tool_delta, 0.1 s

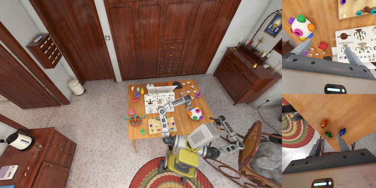R 853 1446 638, 0 100 0, 36 0 93, 50. L 447 1168 784, 9 97 24, -94 0 34, 110. Base. Camera 1517, -3 77 64, 100 4 0

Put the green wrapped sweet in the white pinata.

R501499506 L500500500 B500500500
